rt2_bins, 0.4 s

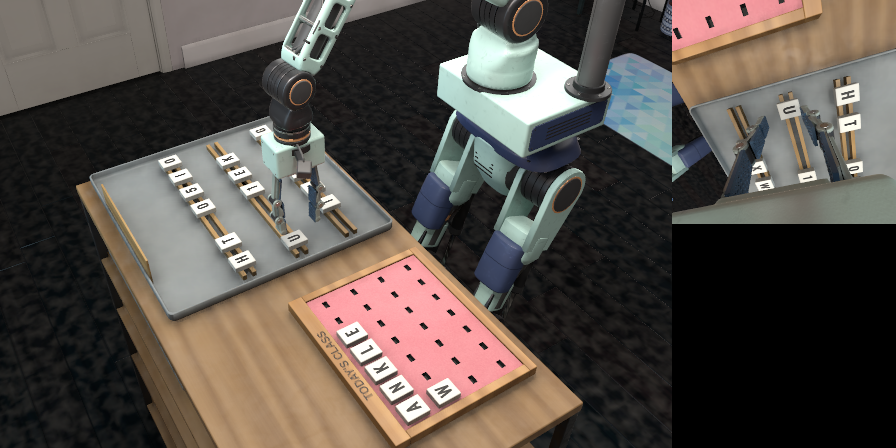R 513 23 78, 0 0 -100, 100 0 0, 58. Base. Camera 976 943 957, -38 -65 -66, -85 52 -1

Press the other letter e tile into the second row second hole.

0 131 48 129 128 128 128 148 128 128 128
